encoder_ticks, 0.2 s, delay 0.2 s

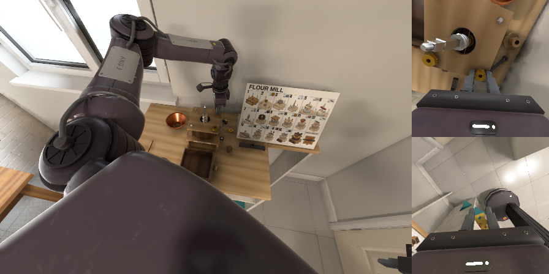R joints 124 78 -133 123 -78 1 34, 365 -339 213, 0 0 -100, -99 -17 0, 26. L joints 100 50 -119 78 -70 10 74, 541 364 172, 1 0 -100, 70 72 0, 25. Torso joints 871. Base. Head 43 56. Camera 108 48 720, 41 38 -83, 68 -74 0
3462,2932,535,3453,1157,2055,2431,26,3186,2620,690,2934,1256,2167,2887,25,871,0,0,2048,2532,2685

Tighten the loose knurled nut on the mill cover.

3460,2931,534,3452,1158,2054,2431,26,3225,2605,622,2943,1292,2201,2369,11,872,0,0,2048,2532,2685
